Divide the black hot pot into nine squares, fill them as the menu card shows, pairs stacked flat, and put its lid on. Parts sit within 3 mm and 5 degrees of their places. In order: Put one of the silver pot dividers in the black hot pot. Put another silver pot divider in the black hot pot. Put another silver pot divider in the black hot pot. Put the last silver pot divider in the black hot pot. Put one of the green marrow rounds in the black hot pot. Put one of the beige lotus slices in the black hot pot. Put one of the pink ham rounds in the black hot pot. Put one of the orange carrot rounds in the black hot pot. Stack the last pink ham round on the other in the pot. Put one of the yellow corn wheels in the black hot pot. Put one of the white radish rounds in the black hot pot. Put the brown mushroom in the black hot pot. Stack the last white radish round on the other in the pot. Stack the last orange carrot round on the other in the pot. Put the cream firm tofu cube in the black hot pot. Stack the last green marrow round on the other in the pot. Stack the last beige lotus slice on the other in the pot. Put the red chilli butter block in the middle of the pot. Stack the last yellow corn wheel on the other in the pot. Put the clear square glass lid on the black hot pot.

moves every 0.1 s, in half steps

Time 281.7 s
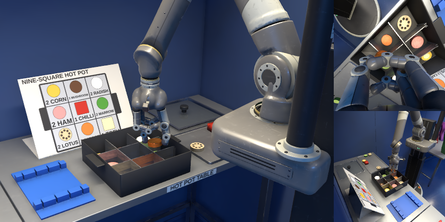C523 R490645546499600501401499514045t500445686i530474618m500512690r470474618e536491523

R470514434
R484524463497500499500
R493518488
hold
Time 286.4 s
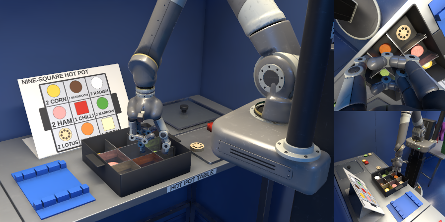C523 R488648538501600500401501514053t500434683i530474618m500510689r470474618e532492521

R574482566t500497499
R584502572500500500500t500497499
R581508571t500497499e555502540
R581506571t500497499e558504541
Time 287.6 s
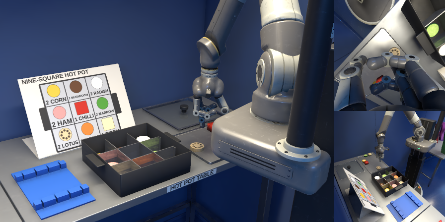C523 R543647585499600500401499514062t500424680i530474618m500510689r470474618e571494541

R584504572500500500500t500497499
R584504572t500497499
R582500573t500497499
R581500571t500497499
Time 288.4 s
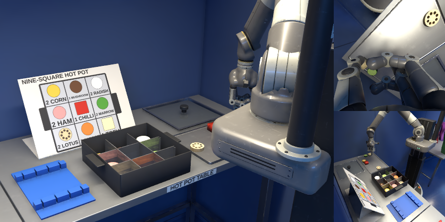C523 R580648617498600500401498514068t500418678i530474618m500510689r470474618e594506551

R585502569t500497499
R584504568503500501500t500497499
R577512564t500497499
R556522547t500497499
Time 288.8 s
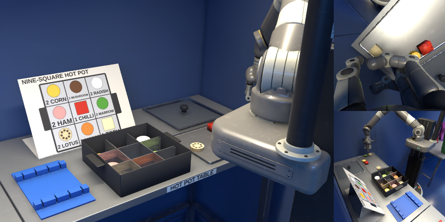C523 R598649632497600500401497514071t500415677i530474618m500510689r470474618e602517556

R534528527t500497499
R514518513t500497499
Rt500497499
Rt500497499
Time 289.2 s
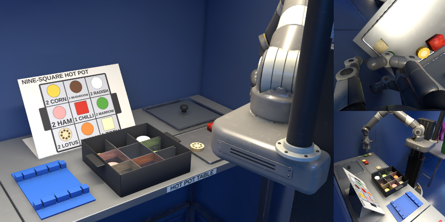C523 R603653636497600500401497514074t500412676i530474618m500510689r470474618e604522558

R499500498t500497499
Rt500497499
Rt500497499
Rt500497499
Rt500497499
Rt500497499
Rt500499499
Rt500499499
Rt500502501
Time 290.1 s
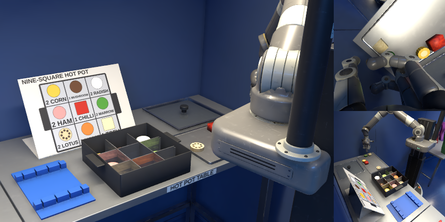C523 R603653635498600501401498514079t500408675i530474618m500510689r470474618e604522558

Rt500502501
hold
Rt500502501
Rt500502501
Rt500502501
Rt500502501
Rt500502501
Rt500502501
Rt500502501
Rt500502501
R499502498t500502501
R500514491t500502501
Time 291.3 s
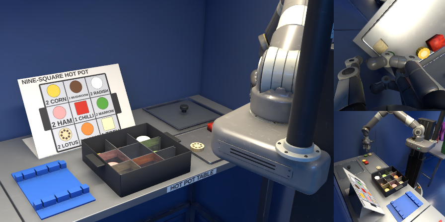C523 R602653635498600501401498514074t500413677i530474618m500510689r470474618e604522558

R498530480500502500500t500502501
R497542479500504500500t500502501
R498544485t500502501
R499540489500502500500t500502501
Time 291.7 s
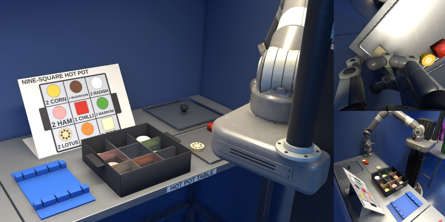C523 R602662631498600500401498516071t500415678i530474618m500510689r470474618e605524559

R499532494t500502501
R500528496t500502501
R499524498t500502501
R500514500t500502501
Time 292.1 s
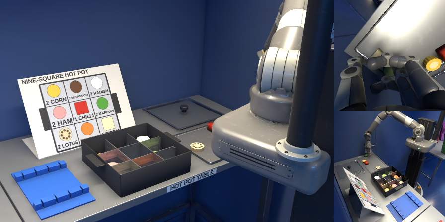C523 R602668631498600500401498516069t500417679i530474618m500510689r470474618e605528561

Rt500502501
Rt500503501
hold
Rt500504501
Rt500503501
R501498502t500503501
Rt500503501
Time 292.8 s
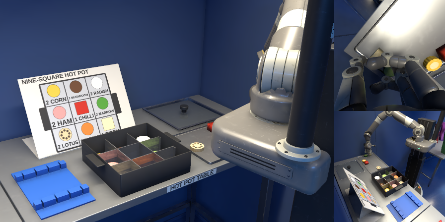C523 R602668631498600501401498516064t500422681i530474618m500510689r470474618e605528561

Rt500503501
Rt500503501
Rt500503501
Rt500503501
Rt500503501
Rt500503501
Rt500503501
Rt500503501
Rt500503501
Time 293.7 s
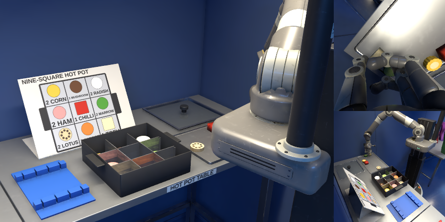C523 R602668631498600501401498516058t500429683i530474618m500510689r470474618e605528561

Rt500503501
Rt500503501
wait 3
R499490498
R499478498
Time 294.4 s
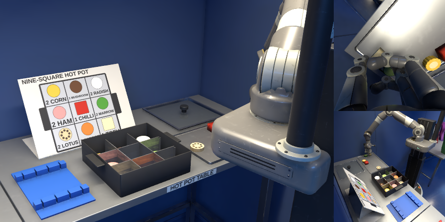C523 R602667631498600501401498516057t500430684i530474618m500510689r470474618e605528561

R500464500
R500456500
R500458500
R500468500
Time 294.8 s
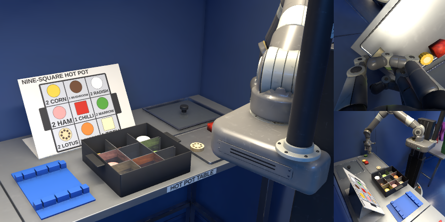C523 R602658631498600501401498516057t500431684i530474618m500510689r470474618e604522558

R500484500
hold
hold
R500478500
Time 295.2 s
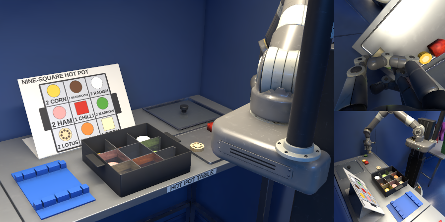C523 R602657631498600500401498516056t500431684i530474618m500510689r470474618e604521558

R496456497
R481438483
R460432465e487440461
R438450447e478440462
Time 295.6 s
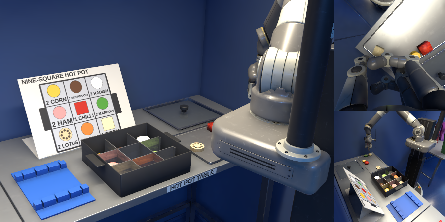C523 R596643626498600501401498516055t500431684i530474618m500510689r470474618e602511552

R425478436
R417496434
R415502435
R416500432
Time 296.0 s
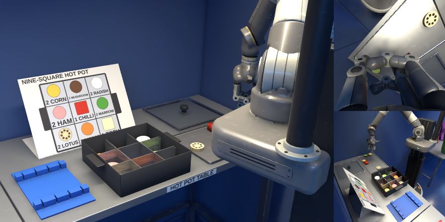C523 R578642611498600501401498516055t500431684i530474618m500510689r470474618e594501546

R418498431
R419498433498498501500
R417500434
R415498435
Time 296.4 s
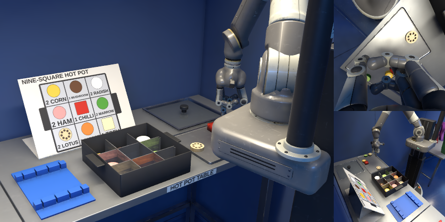C523 R560642596498600501401498515055t500431684i530474618m500510689r470474618e584495541

R414498433
R413498432
R416500432
R419502433
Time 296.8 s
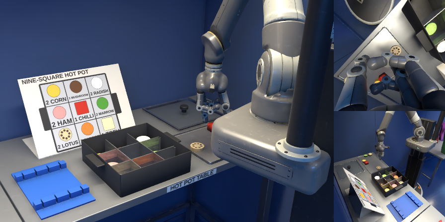C523 R541642582498600501401498515055t500431684i530474618m500510689r470474618e572490536

R421502432
R421502432
R421502432
R421502432
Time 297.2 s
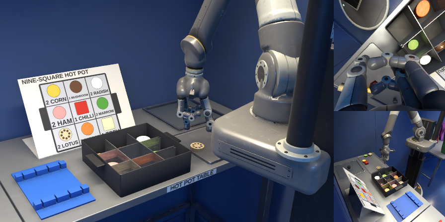C523 R523642567498600501401498516055t500431684i530474618m500510689r470474618e561488532

R419502433
R417500434
R423502436
R444514453
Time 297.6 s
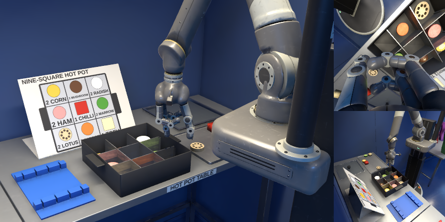C523 R507643554498600501401498515055t500431684i530474618m500510689r470474618e549487526

R467524475
R486518492
hold
hold
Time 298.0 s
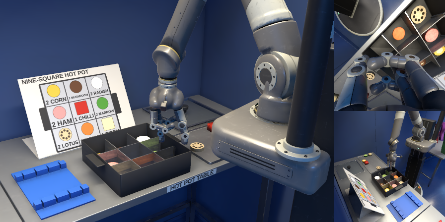C523 R503646551498600500401498515055t500431684i530474618m500510689r470474618e544489527

hold
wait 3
Rt500496499
hold
Rt500496499
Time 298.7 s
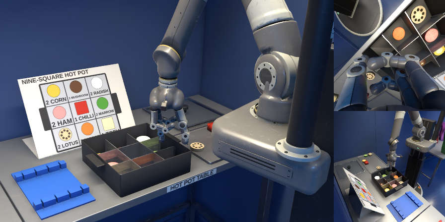C523 R503646551498600500401498515058t500429683i530474618m500510689r470474618e544489527

Rt500496499
Rt500496499
Rt500496499
Rt500496499
Rt500496499
Rt500496499
Rt500496499
hold
Rt500497499
R504500503
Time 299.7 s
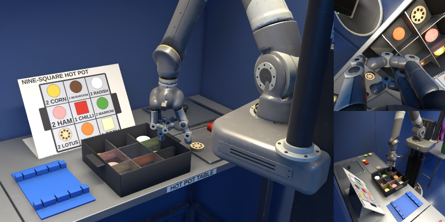C523 R503646551498600500401498515067t500420681i530474618m500510689r470474618e544489527

R519500513500498500500
R535498526500496500500t500498499
R557498544500496500500
R573502560500494500500
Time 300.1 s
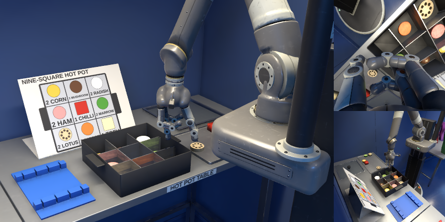C523 R511646557498600501401498513069t500418680i530474618m500510689r470474618e549489529

R580504570500494500500t500498499
R582504573500494500500
R582504573500494500500t500498499
R583504570500494500500t500498499
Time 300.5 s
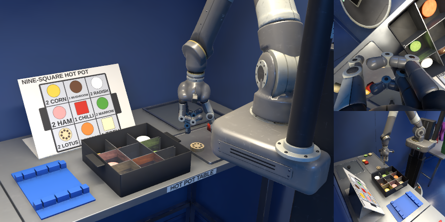C523 R529647572497600500400497508070t500416680i530474618m500510689r470474618e563491537

R584500572502494499500t500498499
R587498573502494499500t500498499e568516524
R587498573500494500500t500498499e568518524
R585498574500494500500t500498499e560520521
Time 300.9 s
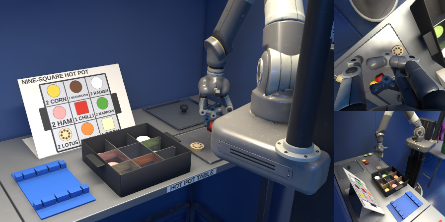C523 R548647588497600500400497503072t500414679i530474618m500510689r470474618e578495542

R581498574502494499500t500498499
R580500572502494499500t500498499
R582500569500494500500t500498499
R587502568500494500500t500498499
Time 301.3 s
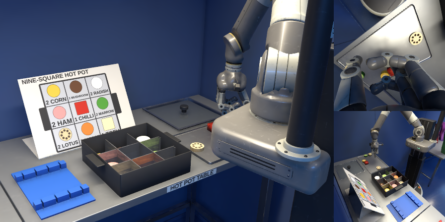C523 R566646604497600500400497498074t500412677i530474618m500510689r470474618e590500546

R585502569502494499500t500497499
R583502570502494499500
R581502571502494499500t500497499
R582504573502494499500
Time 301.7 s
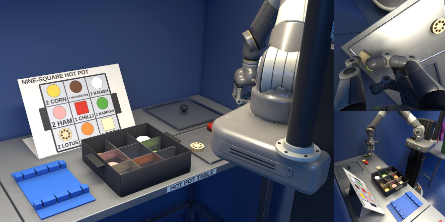C523 R585647619497600500400497493077t500409677i530474618m500510689r470474618e600508551

R580512572500494500500t500498499
R573520565500494500500t500498499
R552532544t500498499
R528536521502496499500t500498499
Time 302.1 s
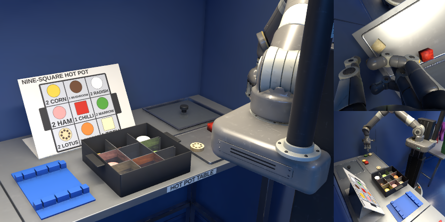C523 R600651633497600499401496489079t500408676i530474618m500510689r470474618e607520556

R508524507t500498499
Rt500498499
Rt500498499
Rt500498499
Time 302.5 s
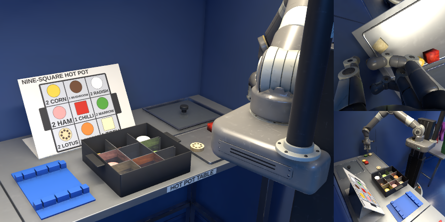C523 R601654634497600500401497488081t500406675i530474618m500510689r470474618e607523558

hold
hold
Rt500499499
Rt500502501
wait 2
Rt500503501
Rt500503501
Rt500503501
Rt500503501
Rt500503501
hold
Rt500502501
R501502497t500503501
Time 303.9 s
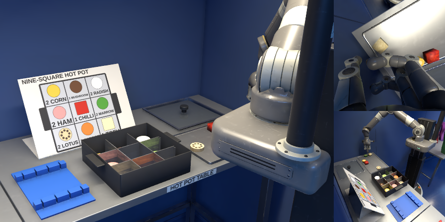C523 R601654634497600500401497488075t500411677i530474618m500510689r470474618e607523557

R504514486t500503501
R507526475500498500500t500503501
R506536474t500503501
R506538478502498499500t500503501
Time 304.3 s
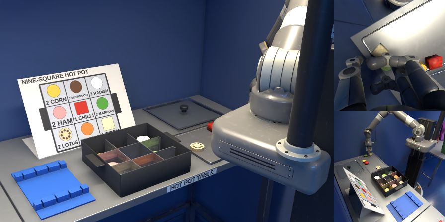C523 R602661629497600500401497487072t500414678i530474618m500510689r470474618e609523557

R503536485t500503501
R502530492t500503501
R500528496t500503501
R499524498t500503501
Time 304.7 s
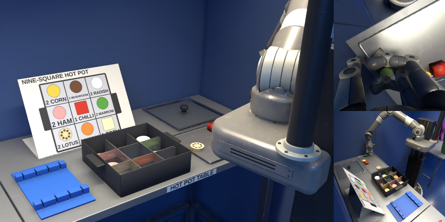C523 R603668627497600500401497486069t500417679i530474618m500510689r470474618e609527559

R497514499t500503501
Rt500503501
Rt500503501
Rt500503501
Rt500504501
R500500500t500504501
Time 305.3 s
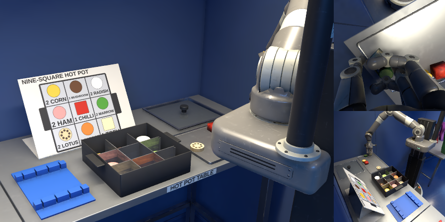C523 R603669627497600500401497486066t500421680i530474618m500510689r470474618e609528559

Rt500504501
Rt500504501
Rt500504501
Rt500504501
Rt500504501
Rt500504501
Rt500504501
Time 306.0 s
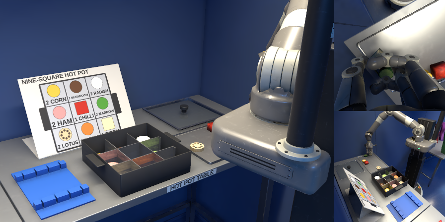C523 R603669627497600500401497486058t500429682i530474618m500510689r470474618e609528559

Rt500504501
Rt500504501
hold
hold
Rm500501500
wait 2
R500484500
